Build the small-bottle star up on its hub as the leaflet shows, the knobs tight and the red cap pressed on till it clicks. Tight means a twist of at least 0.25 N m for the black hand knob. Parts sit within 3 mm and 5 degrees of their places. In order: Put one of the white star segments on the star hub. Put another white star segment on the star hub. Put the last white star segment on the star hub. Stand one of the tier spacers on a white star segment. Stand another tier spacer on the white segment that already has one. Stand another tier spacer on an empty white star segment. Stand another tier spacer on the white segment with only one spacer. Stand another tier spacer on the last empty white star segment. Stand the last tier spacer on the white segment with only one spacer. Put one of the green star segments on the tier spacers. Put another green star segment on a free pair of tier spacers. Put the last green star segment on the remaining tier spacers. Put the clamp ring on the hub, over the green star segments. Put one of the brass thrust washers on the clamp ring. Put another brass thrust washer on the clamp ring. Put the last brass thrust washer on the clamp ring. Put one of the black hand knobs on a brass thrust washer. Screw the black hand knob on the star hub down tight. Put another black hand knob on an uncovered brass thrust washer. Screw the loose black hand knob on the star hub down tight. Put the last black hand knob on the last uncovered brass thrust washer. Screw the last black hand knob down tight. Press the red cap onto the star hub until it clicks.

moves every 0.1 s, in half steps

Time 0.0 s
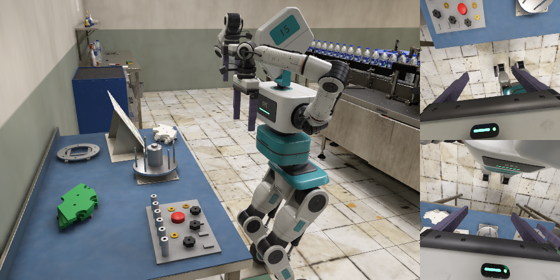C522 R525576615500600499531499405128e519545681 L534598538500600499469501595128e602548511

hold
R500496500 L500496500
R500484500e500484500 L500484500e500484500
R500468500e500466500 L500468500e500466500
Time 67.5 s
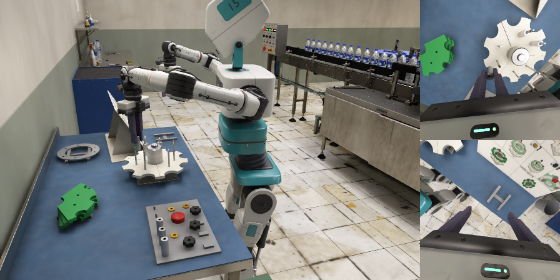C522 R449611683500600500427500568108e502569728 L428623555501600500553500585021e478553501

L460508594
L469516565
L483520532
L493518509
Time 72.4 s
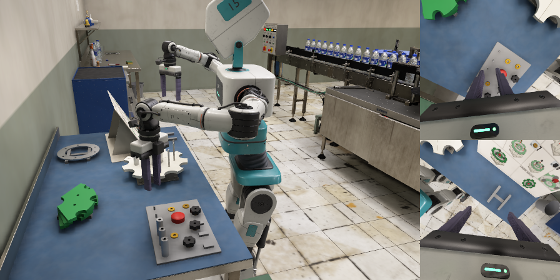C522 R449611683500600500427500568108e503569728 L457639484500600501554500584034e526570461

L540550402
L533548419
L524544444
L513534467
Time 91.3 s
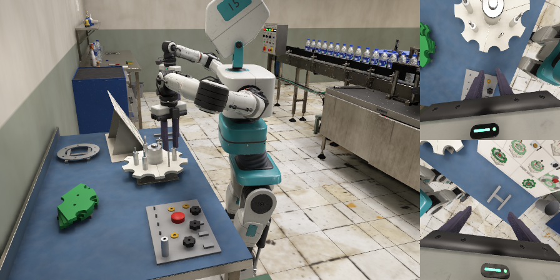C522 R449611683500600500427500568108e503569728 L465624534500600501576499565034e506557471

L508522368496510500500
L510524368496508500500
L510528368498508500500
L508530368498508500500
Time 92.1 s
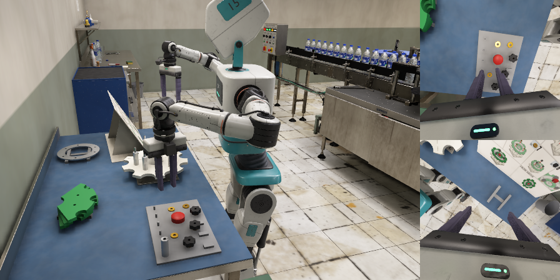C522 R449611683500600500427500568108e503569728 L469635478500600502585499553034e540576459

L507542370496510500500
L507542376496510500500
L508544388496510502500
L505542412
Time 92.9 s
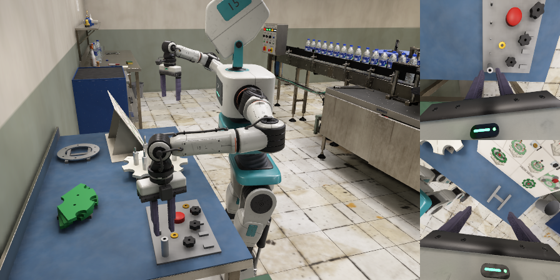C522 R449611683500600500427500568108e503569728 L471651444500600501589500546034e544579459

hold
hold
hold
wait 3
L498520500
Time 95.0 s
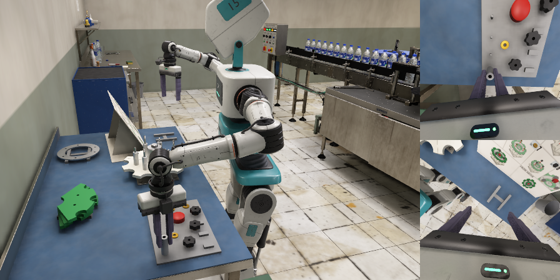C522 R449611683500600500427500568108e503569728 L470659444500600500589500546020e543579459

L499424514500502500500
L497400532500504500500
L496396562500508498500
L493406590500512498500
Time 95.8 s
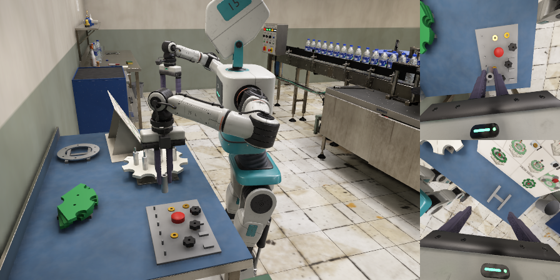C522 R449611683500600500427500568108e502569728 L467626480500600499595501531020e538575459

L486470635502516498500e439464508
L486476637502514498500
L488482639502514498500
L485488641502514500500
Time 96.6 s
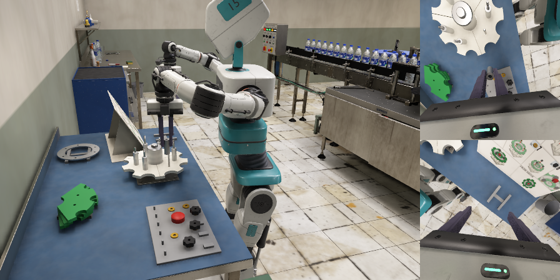C522 R449611683500600500427500568108e502569728 L461620539500600498600500508020e501559473

L486512637504516500500e405476587
L487516629504516500500e414488588
L489522603502512500500e434496574
L494526574502508500500e456502556
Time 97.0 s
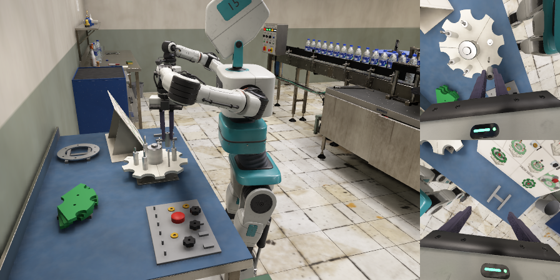C522 R449611683500600500427500568108e502569728 L459623562500600499600500499020e483555492

L498524540e477508528
L499520514e491508507
L500512502
hold
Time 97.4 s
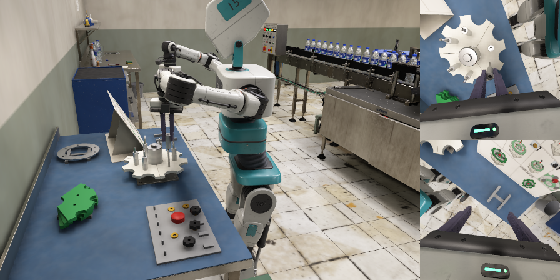C522 R449611683500600500427500568108e503569728 L458627567500600500600500497020e480556495

hold
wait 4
L500508500
L500520500
L500532500
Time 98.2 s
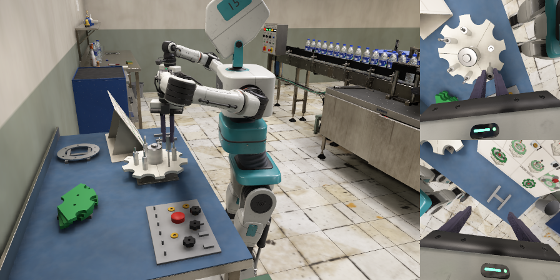C522 R449611683500600500427500568108e503569728 L458628567500600500600500497020e479557495

L500542500
L500560500
L500572500
L500562500e494526499
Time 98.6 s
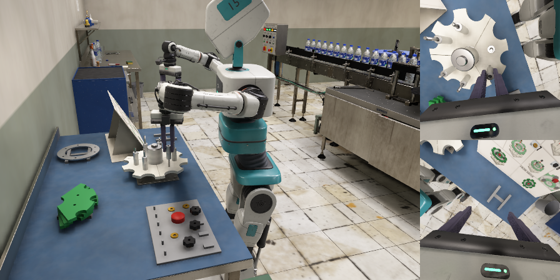C522 R449611683500600500427500568108e503569728 L458641567500600499600500497020e477564496

L502544500502500500500e496518504
L502528500
L500518500
L500510500
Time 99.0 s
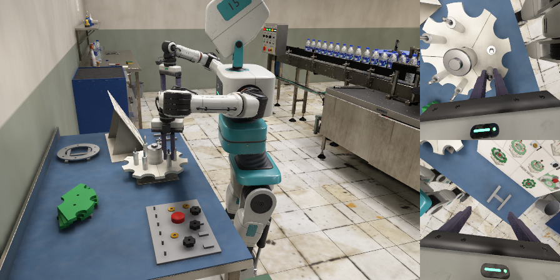C522 R449611683500600500427500568108e503569728 L458648567500600500600500497020e477567496

hold
hold
L500500500500500500515
L500500500500500500511
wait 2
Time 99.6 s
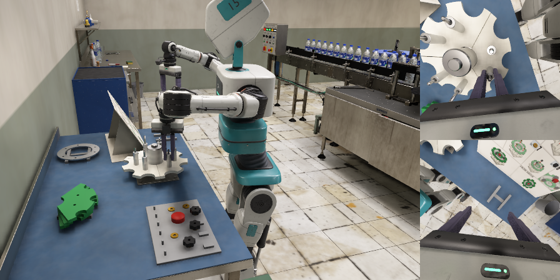C522 R449611683500600500427500568108e503569728 L458649567500600500600500497020e477567496

hold
hold
hold
hold
L500488500
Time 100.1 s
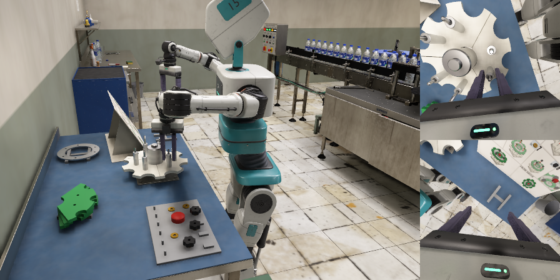C522 R449611683500600500427500568108e503569728 L458649567500600500600500497031e477567496

L500466500
L500442500
L500422500
L500422500e512456501
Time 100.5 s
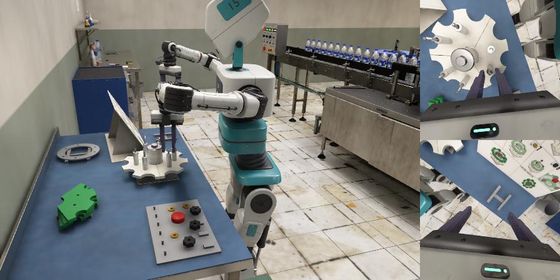C522 R449611683500600500427500568108e503569728 L458637567500600500600500497031e478562495

L500438500
L500458500
L500476500
L500488500
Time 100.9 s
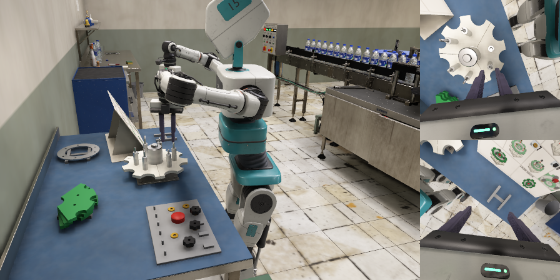C522 R449611683500600500427500568108e502569728 L458627567500600500600500497031e480556495

hold
hold
hold
B500500496
B500500485
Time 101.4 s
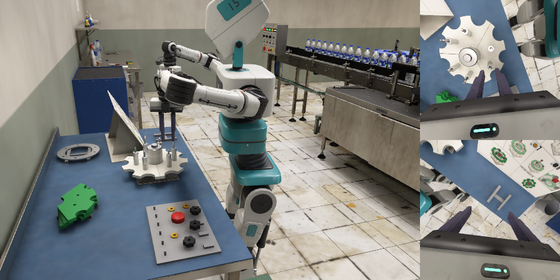C522 R449611683500600500427500568108e503569729 L458627567500600500600500497031e480556495

L500500500 B500500470
L500500502 B500500455
R502500504 B500500443
L500500502500502500500 B500500434
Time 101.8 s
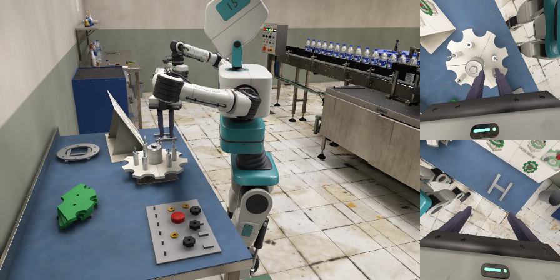C522 R460611695500600500437500577108e520569733 L455627579500600500599500485031e467556505

B500500430
B500500431
B500500436
B500500444
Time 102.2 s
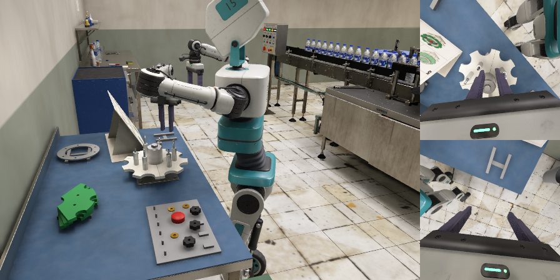C522 R483611711500600500454500589108e549569736 L453627598500600500593500464031e450556524

B500500456
B500500470
R498500498 B500500486
R496500498 L498500498500498500500
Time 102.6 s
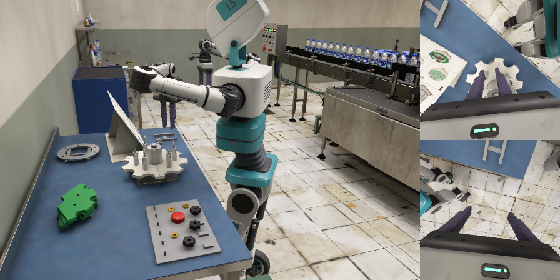C522 R494611717499600500463500593108e562569735 L454627608500600500589500455031e443556534

hold
L500500498500500500500
hold
hold
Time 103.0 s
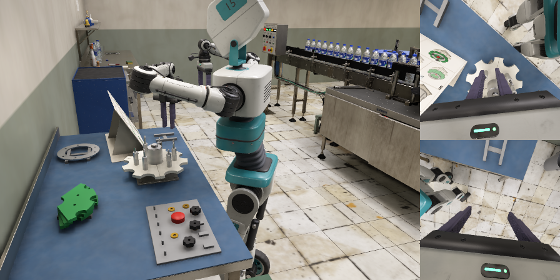C522 R493611717500600500463500593108e561569735 L454627607500600500589500455031e443556533

hold
L482500478500500500540
L463500452500498500540
L443500426500496500540
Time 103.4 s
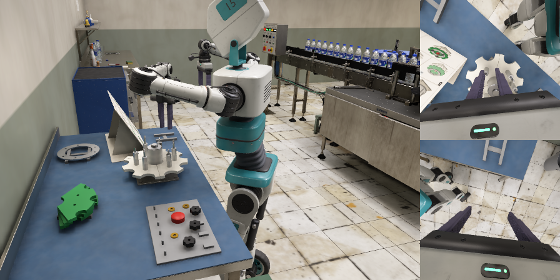C522 R493611717500600500463500593108e562569736 L450627602500600500590500456031e444558528

L429502408500496500540
L422504399500496500540e532518409
L420504395498494500540e537514415
L420506395498494502540
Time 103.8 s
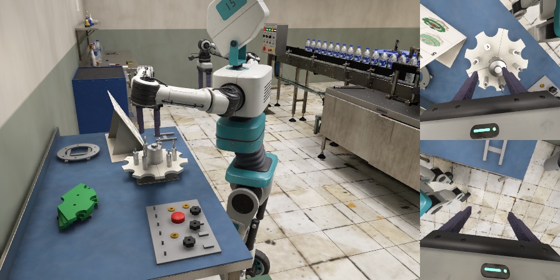C522 R493611717500600500463500593108e562569736 L433627581501600501591500459071e450562508

L418508395498496502540
L418510395500496500536
L418512395
L420516395498496502500e523514468
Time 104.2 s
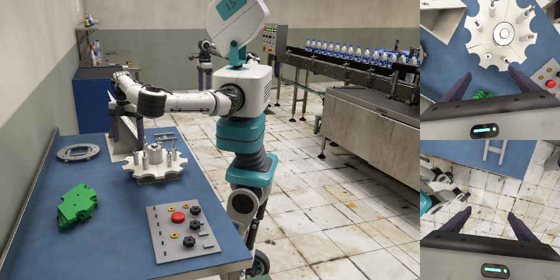C522 R493611717500600500463500593108e562569735 L418629561501600501592500462111e457568496

L418518397498496502500e516508480
L418522399498496502500e509506489
L420528397498496502500
L420534399498496502500
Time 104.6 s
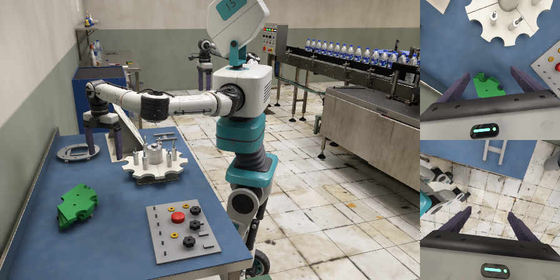C522 R493611717500600500463500593108e562569735 L398634536501600501593499464120e459570493

L422542403500494502500
L427554412
L436566423498496504500
L457566449
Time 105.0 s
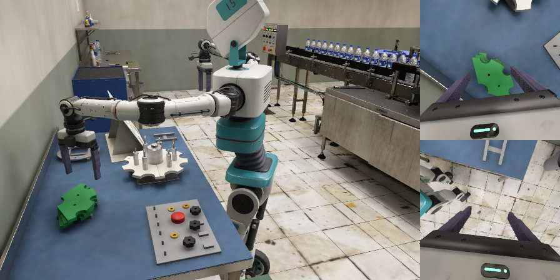C522 R493611717500600500463500593108e562569735 L383646516501600501595499468120e455575498

L476560475
L489542493e493510509
L494524499
hold
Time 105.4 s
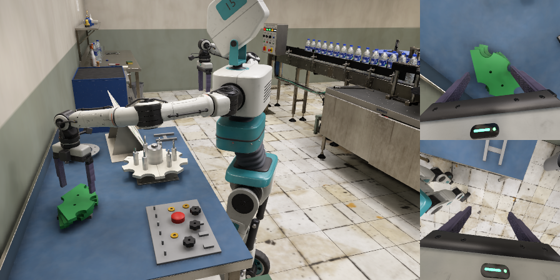C522 R493611717500600500463500593108e562569735 L380655512500600500595500468120e453578500

L500504502
hold
hold
hold
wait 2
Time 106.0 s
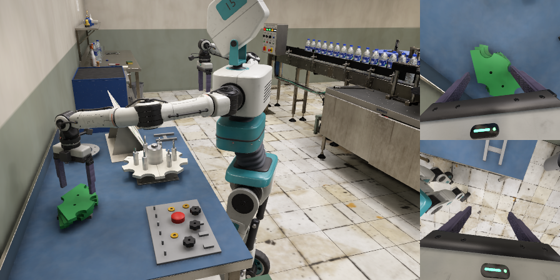C522 R493611717500600500463500593108e562569736 L380656512500600500595500468120e453578500

L502512496
L507524495500498500500
L507530495
L504526498
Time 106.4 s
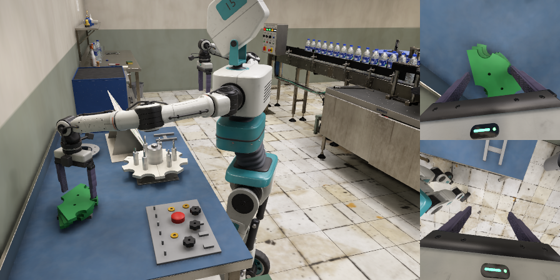C522 R493611717500600500463500593108e562569736 L381661511500600500595500469120e454579499

L502520500
L500512500500500500460
L498504500500500500460
L500502500500500500460
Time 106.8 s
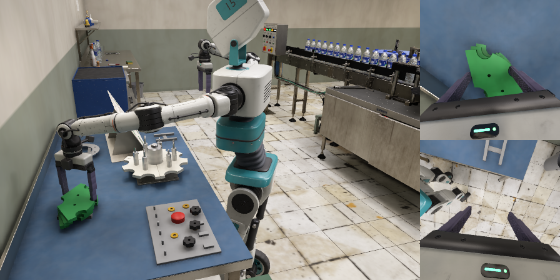C522 R493611717500600500463500593108e562569736 L381663511500600500595500469108e454581499

L500500500500500500460
L500500500500500500490
L500500500500500500490
L500500500500500500490
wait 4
L502480500
L508458505
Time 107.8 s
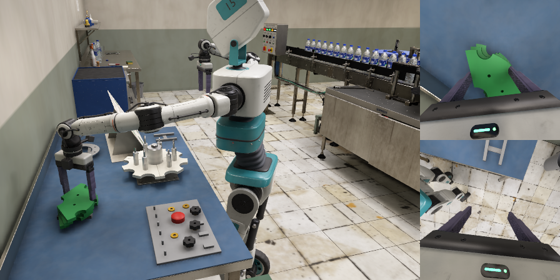C522 R493611717500600500463500593108e562569736 L381663511500600500595500469107e454580499

L524430521500502500500
L544414539500508500500
L562412557500512500500e534466463
L579420569500514498500e534470467
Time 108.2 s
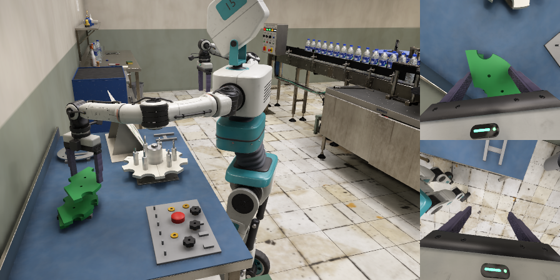C522 R493611717500600500463500593108e562569736 L388647517499600500594501465107e460574492

L588432578500516496500e531478473
L592440582500514496500
L596448584500514498500
L598454585500514498500
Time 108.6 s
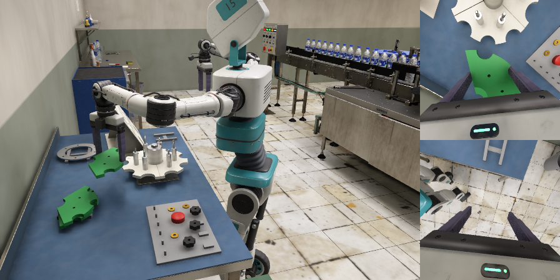C522 R493611717500600500463500593108e561569735 L410632536499600500589501455107e466571487

L600460587500514498500
L599466589500514496500
L601470589500514496500e482476520
L601474591502514498500e477470528
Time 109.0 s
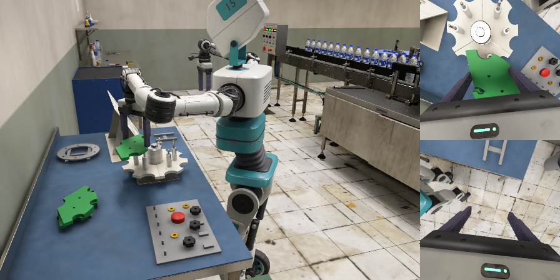C522 R493611717500600500463500593108e561569735 L431624555499600500584500446107e464567489

L601482591500514498500e468468539
L601488591500516498500
L599498589500518498500
L594510582500516498500
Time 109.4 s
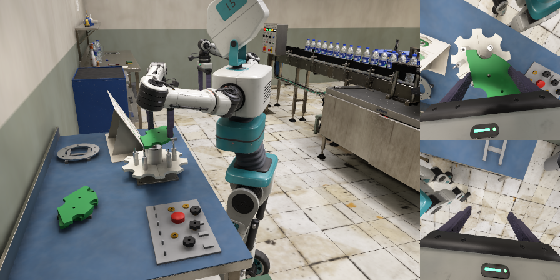C522 R493611717500600500463500593108e561569735 L450622572499600500578501438107e456560500

L572524562502510496500
L546532541502506496500
L524530521e487498525
L509522507e495500510
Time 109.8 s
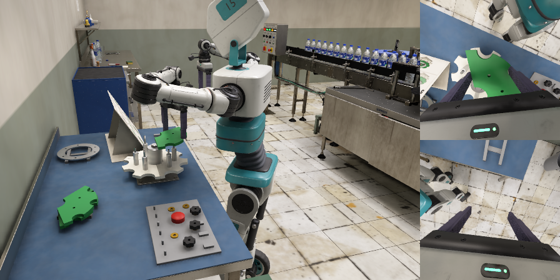C522 R493611717500600500463500593108e561569735 L463628583500600500574500432107e450559510

hold
L500502500
hold
hold
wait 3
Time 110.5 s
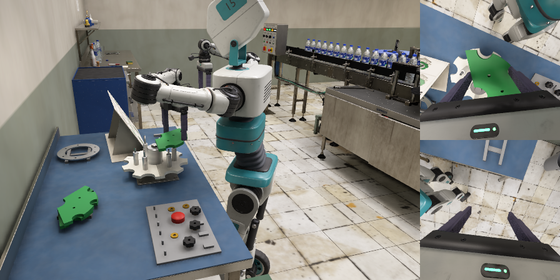C522 R493611717500600500463500593108e562569735 L464629583500600501574500432107e450560510

L500510500
L500520500498500502500
L500522500
L500518500
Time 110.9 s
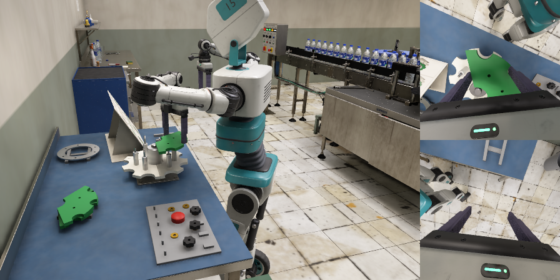C522 R493611717500600500463500593108e562569735 L464633584500600500574500432107e449561511

L500516500
L500516500
L500518500
L500518500
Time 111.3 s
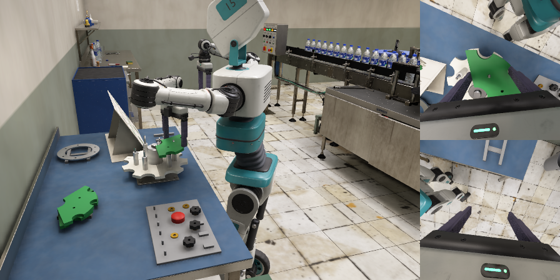C522 R493611717500600500463500593108e562569735 L463637584500600500574500432107e449563511

L500518500
L500518500
L500516500
L500514500500500500500
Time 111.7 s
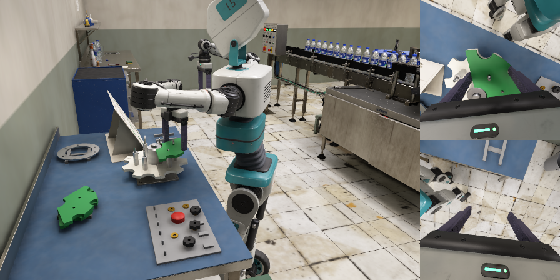C522 R493611717500600500463500593108e562569735 L463641584500600500574500433107e448565511

hold
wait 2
L500502500500500500514
L500502500500500500511
hold
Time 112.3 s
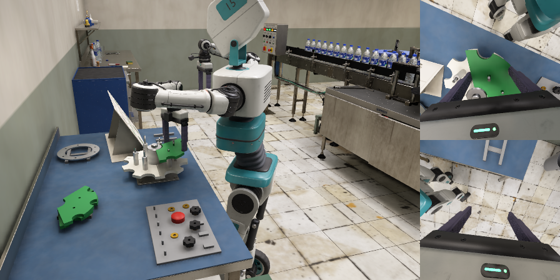C522 R493611717500600500463500593108e562569735 L464642584500600500574500433117e448566511

hold
L498490498
L496474496
L482460484500498500500
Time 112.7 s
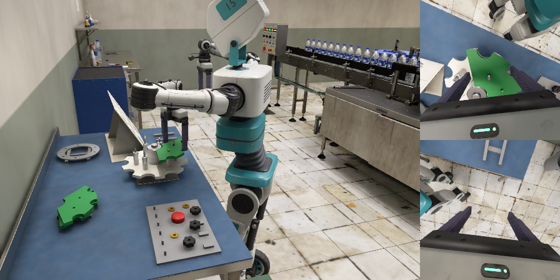C522 R493611717500600500463500593108e562569736 L463640583500600500574500432118e449565510

L458450463500494500500
L436456443500492500500e543494434
L417472425500490500505
L406490416498488500500
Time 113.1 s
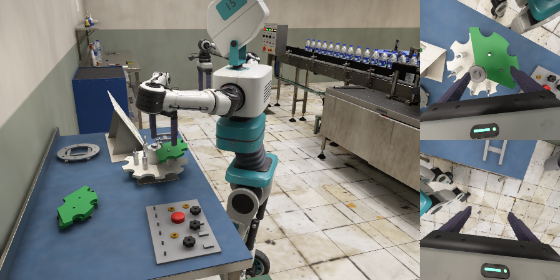C522 R493611717500600500463500593108e562569736 L453631574500600501577500436118e457564497

L402506413498488500500
L404516414498490500497
L404522414498490502500
L404526414498490502500e520512480
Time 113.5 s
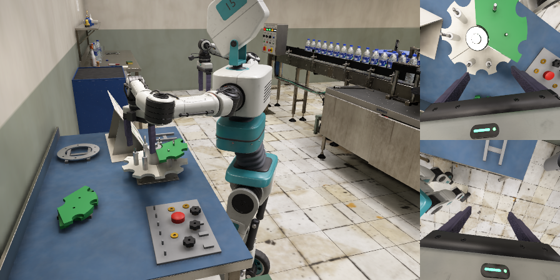C522 R493611717500600500463500593108e562569736 L429633553501600500582499443123e465570488

L404532416498492502500e511508489
L404534416500492504500e502512496
L406538418500492502500e494512503
L406542418498490502500e485510512
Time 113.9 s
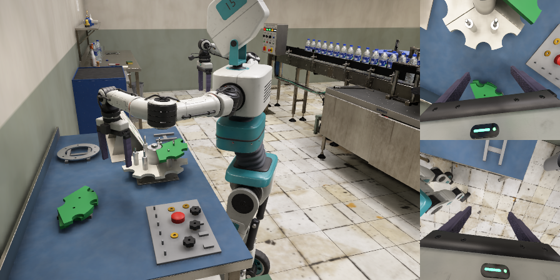C522 R493611717500600500463500593108e562569736 L409640535501600501586499449120e466572486

L406546420498490504500e476506522
L410548422498490504500
L413548427498490504500
L428548438498492502500
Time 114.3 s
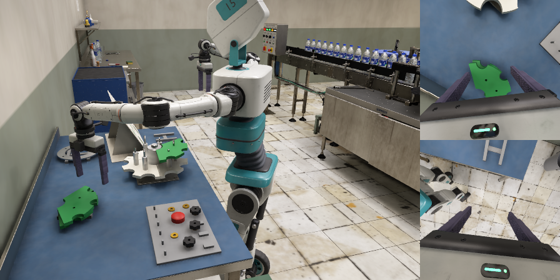C522 R493611717500600500463500593108e562569735 L390650518501600501590499455120e459575493

L448544458
L468536479498498504500
L485526492
L496516500
